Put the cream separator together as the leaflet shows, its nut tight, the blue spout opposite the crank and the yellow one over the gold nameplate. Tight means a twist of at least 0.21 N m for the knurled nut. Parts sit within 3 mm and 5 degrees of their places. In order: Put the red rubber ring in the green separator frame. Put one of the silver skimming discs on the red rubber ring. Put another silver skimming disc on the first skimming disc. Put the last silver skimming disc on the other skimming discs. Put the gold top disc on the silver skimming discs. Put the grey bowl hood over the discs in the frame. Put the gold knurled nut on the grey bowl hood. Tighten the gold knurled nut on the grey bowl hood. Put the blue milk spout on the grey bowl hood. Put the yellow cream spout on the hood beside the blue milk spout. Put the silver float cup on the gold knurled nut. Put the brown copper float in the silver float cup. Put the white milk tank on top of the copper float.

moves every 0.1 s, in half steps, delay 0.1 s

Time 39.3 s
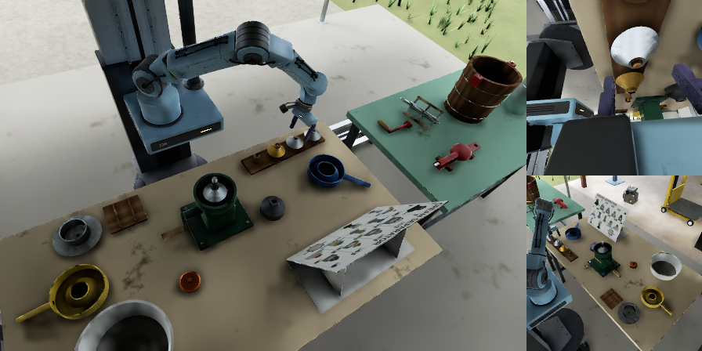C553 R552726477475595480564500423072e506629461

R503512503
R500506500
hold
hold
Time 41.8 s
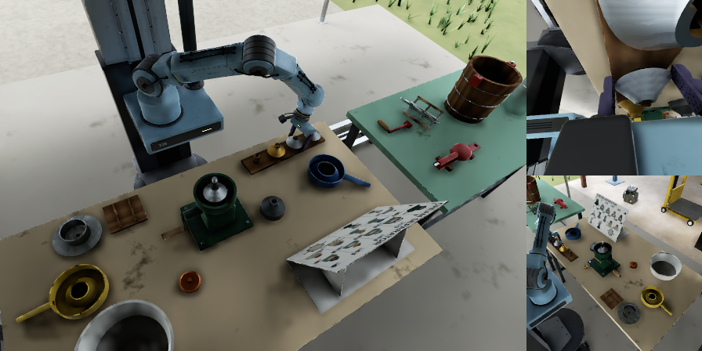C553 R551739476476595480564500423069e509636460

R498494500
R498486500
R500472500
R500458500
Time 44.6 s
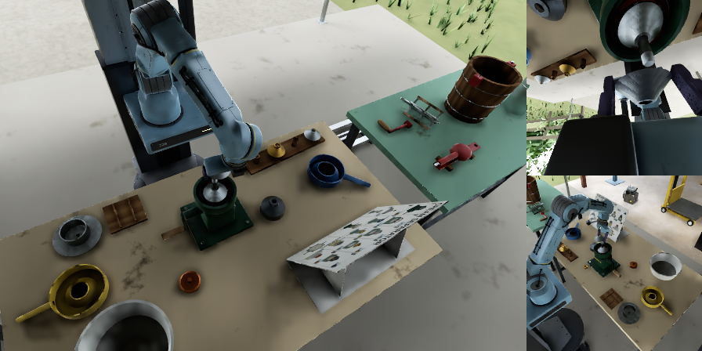C553 R491683381490595529406500467069e447600422

R493536485
R500532498
R500524502
R500514500
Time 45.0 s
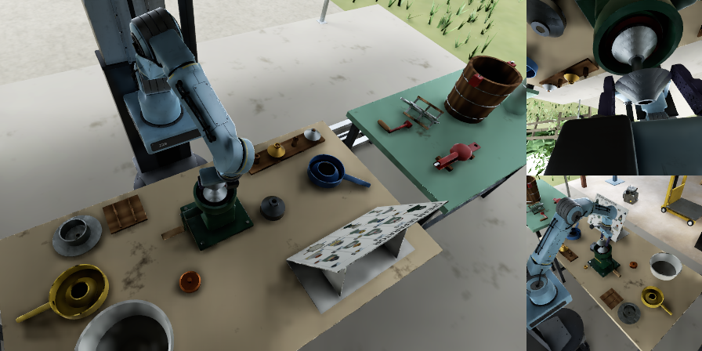C553 R490690380491595530404500471069e448603419

hold
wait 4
R500502500500502500500
R502504500500504500500
hold
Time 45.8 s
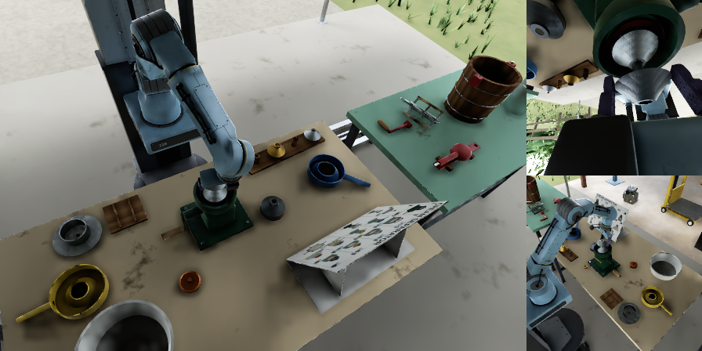C553 R490691379491595530404500471069e448603419

R500504500
R500512500
R500522500
R500528500
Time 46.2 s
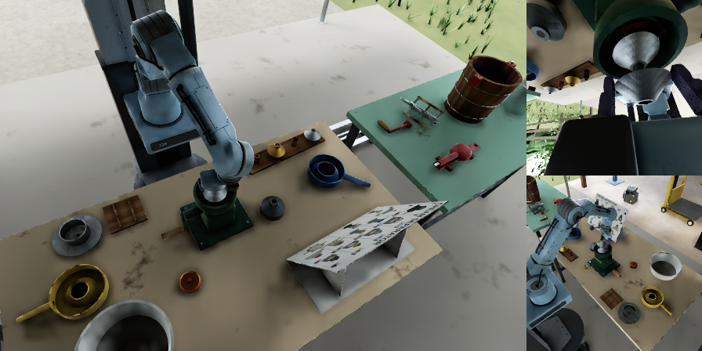C553 R490693379492595530404500472069e448604418

R500530500
R500528500
R500526500
R500524500
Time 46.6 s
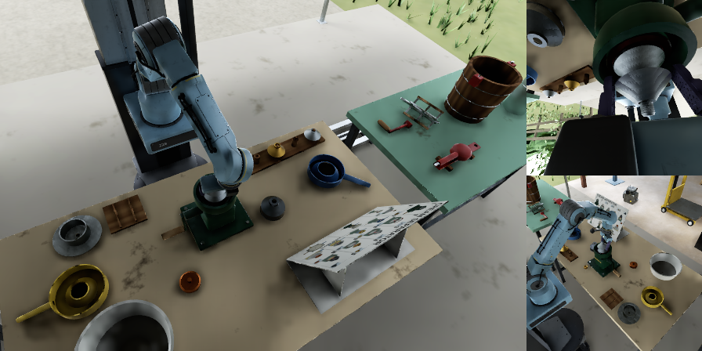C553 R490699379491595530404500472069e449607416

R500520500
R500510500
R500504500500500500514
R500502500
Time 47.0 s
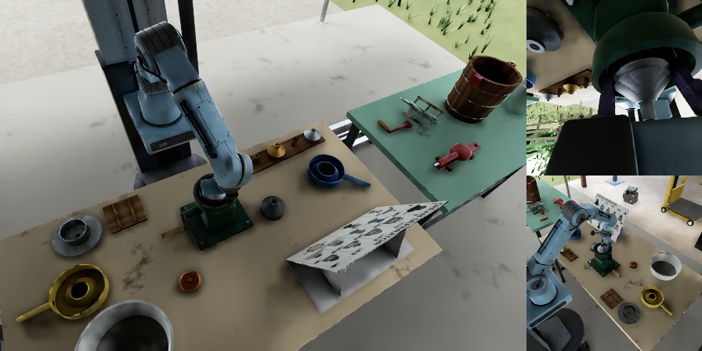C553 R490702379491595530404500472069e450608415

hold
hold
hold
R503500493
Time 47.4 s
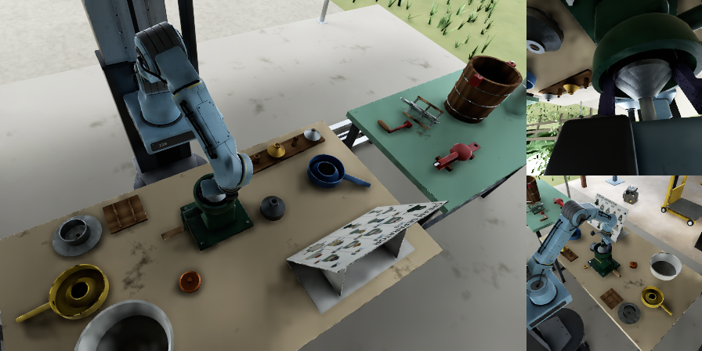C553 R490702379491595530404500472072e450608415

R503500487
hold
R502500498
hold
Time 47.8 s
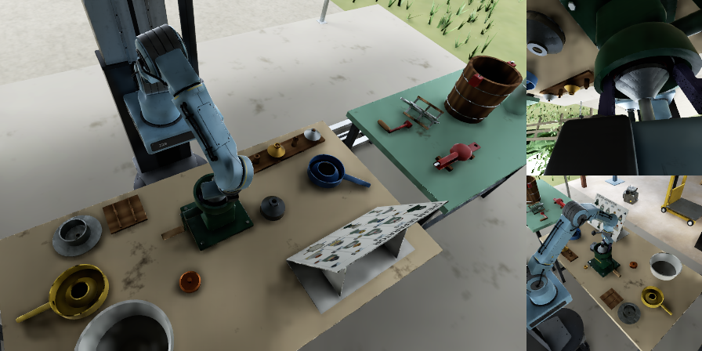C553 R491702378491595530404500472072e450609414

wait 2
R500496500
R500490500
R500476500
R500464500
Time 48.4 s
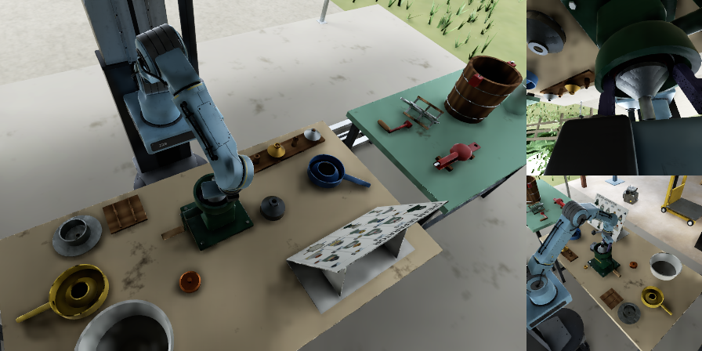C553 R491701378491595530404500472072e450608415

R500450500
R502440500
R503436503
R508440509
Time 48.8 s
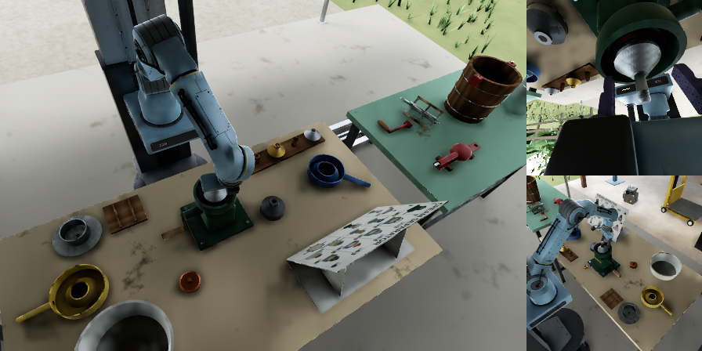C553 R491689378492595530404500472072e448603419

R522452524
R538466541
R557488565
R571508581e528494525
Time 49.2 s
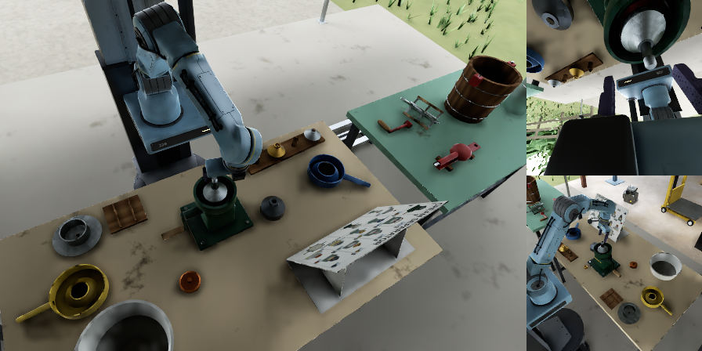C553 R497680384492595530404500472072e451600425

R581522591
R579528589
R579532591
R579534589
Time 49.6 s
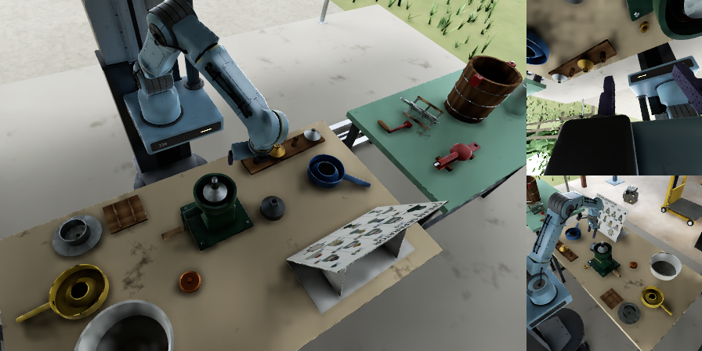C553 R515685404491595530404500472072e460601430

R581536589
R583538592
R581538589
R578540587
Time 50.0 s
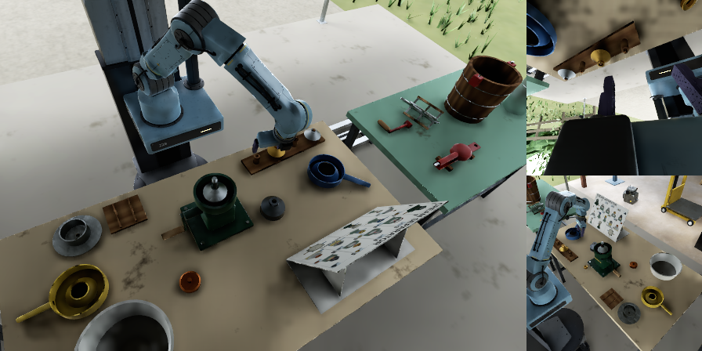C553 R533693423491595530404500472072e473605435

R578542587
R578544587
R580546587
R580548587e566554531
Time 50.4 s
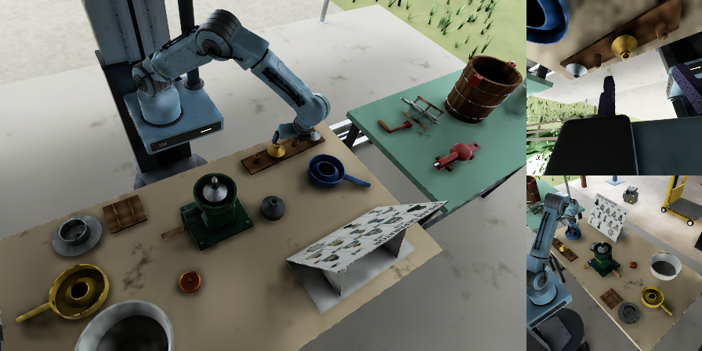C553 R550703442491595530404500472072e488614442

R578548585
R575548584
R576550586
R575552584
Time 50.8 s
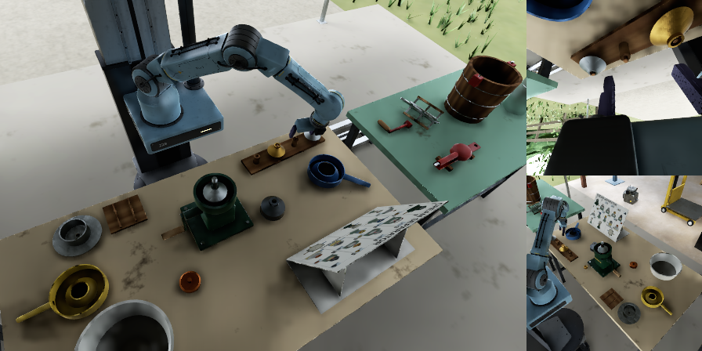C553 R568713461491595530404500472072e502628451

R570554577
R559552565
R542542544500502498500
R527534529
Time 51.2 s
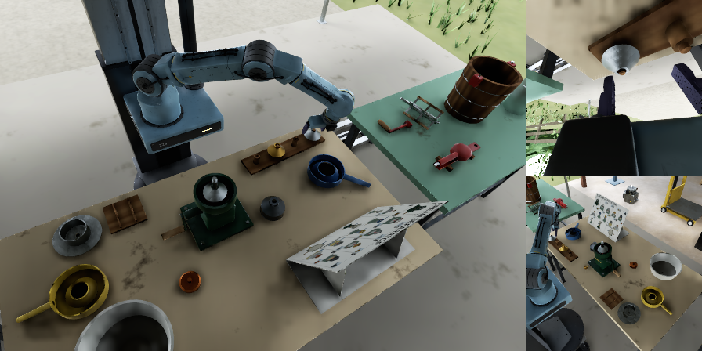C553 R582724476491595530404500472072e513644461

R513524514
R505514503
hold
hold
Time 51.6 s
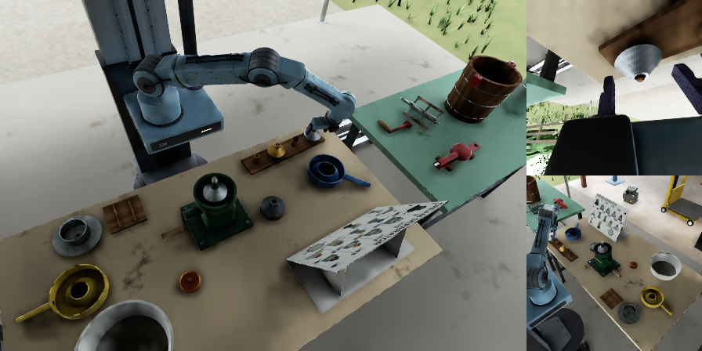C553 R585729479492595530404500473072e514648462

hold
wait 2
R500508498
R500514498
R500524498
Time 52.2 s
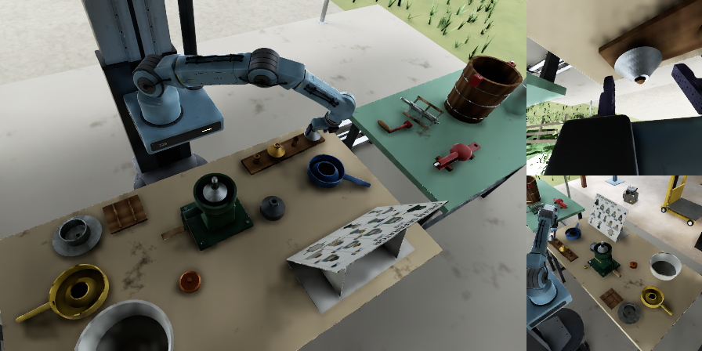C553 R585731479492595530404500473072e514648462

R500528498
R500528498
R500524500
R500520500
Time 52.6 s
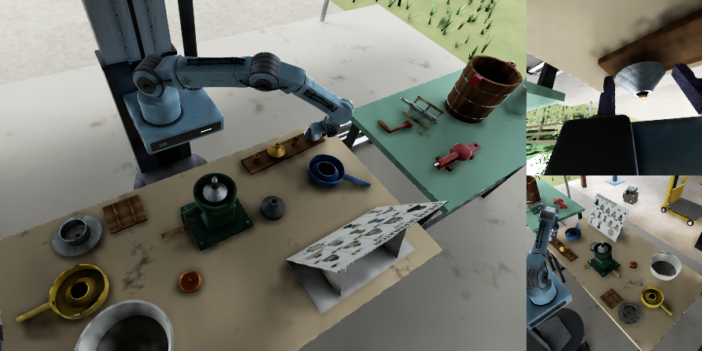C553 R584736478492595530404500473072e515652462

R500514502
R499508504
R498504509
R497502507
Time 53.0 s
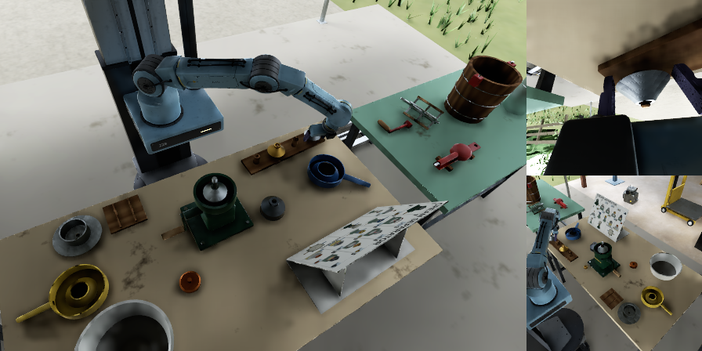C553 R584738479492595530404500473072e516653462

R499500504
hold
hold
R500500500500500500486
hold
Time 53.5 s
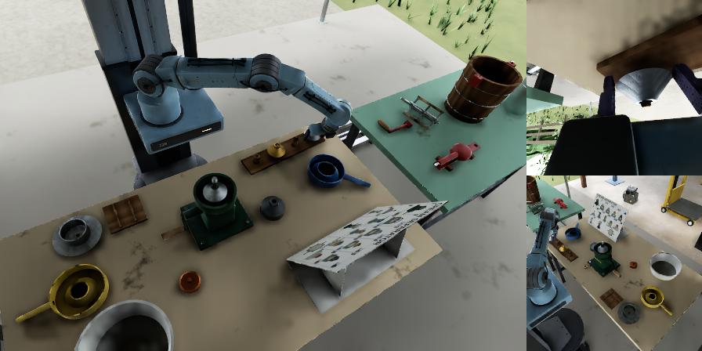C553 R584738480492595530404500473072e516653462

hold
hold
hold
hold
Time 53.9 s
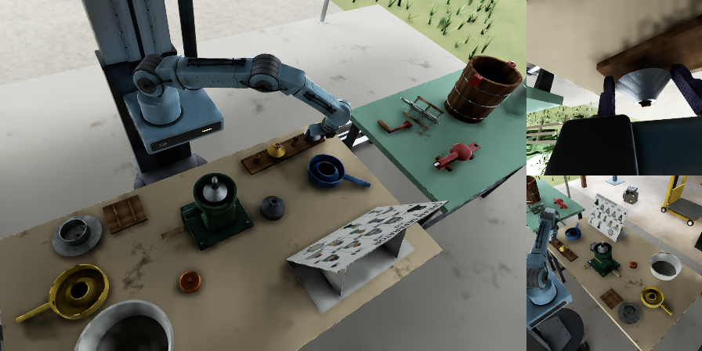C553 R584738480492595530404500473070e516653462

R500494500
R500486500
R500472500
R500458498
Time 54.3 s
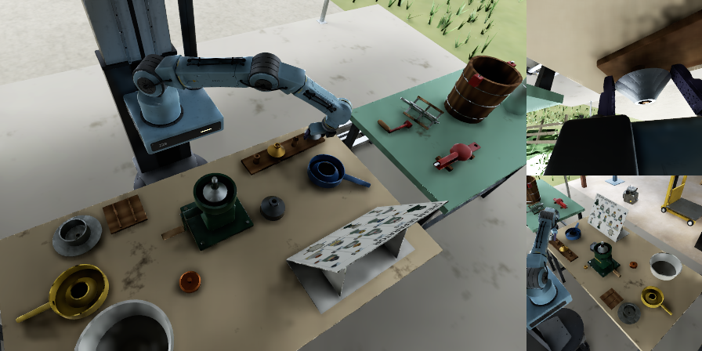C553 R584735480492595530404500473069e515651462

R497444497
R492436493
R480436482500498502500
R468436466500496500500
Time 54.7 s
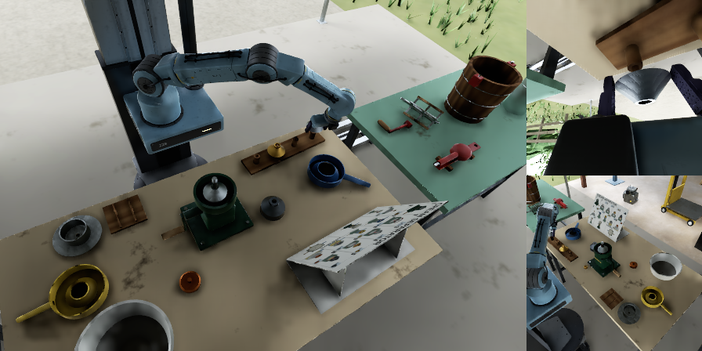C553 R582722478492595530404500472069e512641461

R449440445500494500500e458430456
R434446430500494500500e447426446
R425448418500494502500e441428445
R423450416500492502500
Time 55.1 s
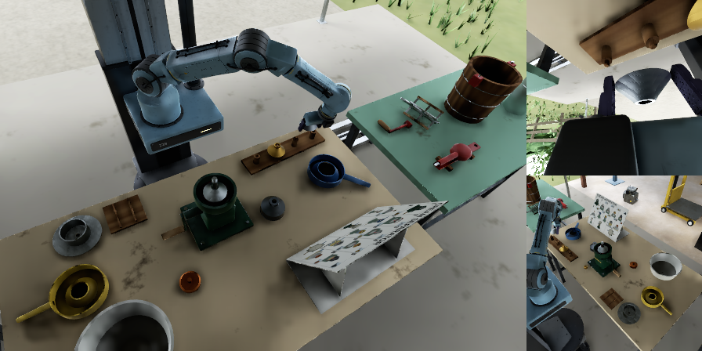C553 R569710464491595529405501469069e501625451

R420452415500492502500
R417452411500492502500
R417456411500492500500
R417458409500492500500
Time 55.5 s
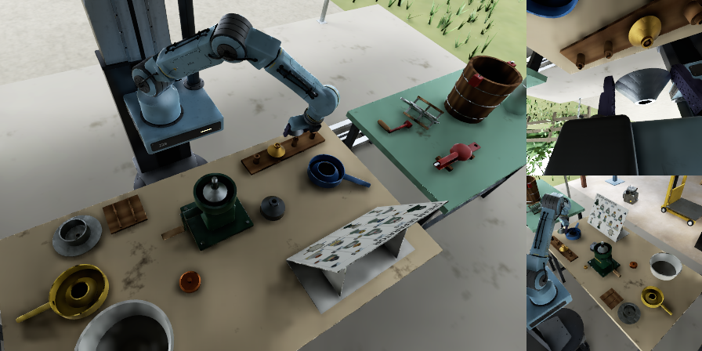C553 R553701448489595529407500464069e490615444

R419460411500494502500
R421460411500492502500
R419462409500492502500
R417466409500492500500
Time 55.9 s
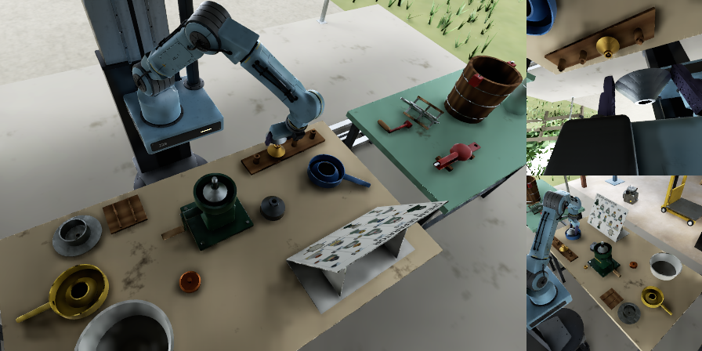C553 R533691427487595528409500458069e472604436

R417468409498492500500
R417468411498494500500
R417470411500494502500e445486473
R417472411500492502500
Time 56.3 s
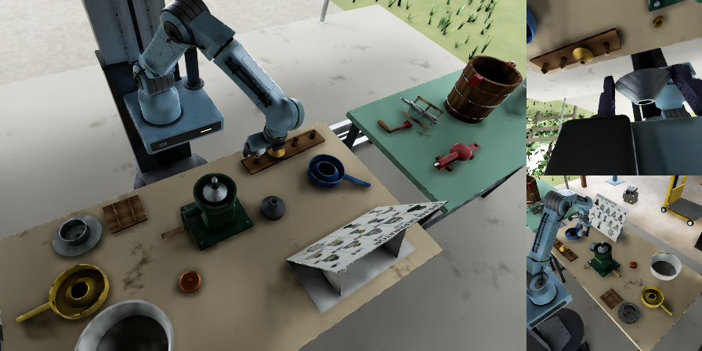C553 R514684408486595527412500453069e459599431

R419476411500492500500
R417478411500492500500
R423490418500494500500
R437504434500494500500
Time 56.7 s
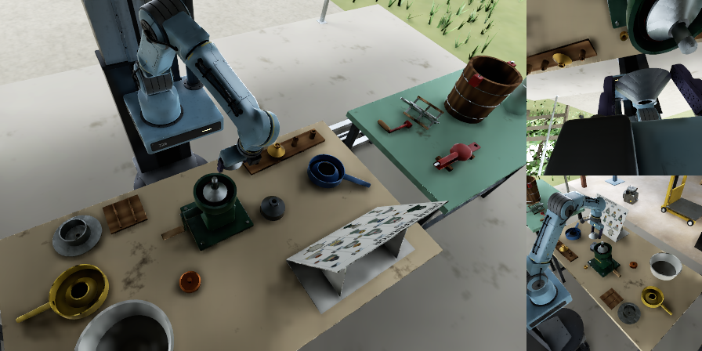C553 R498680391485595527414500449069e452598428

R455520452
R476532473
R489538486
R497534495
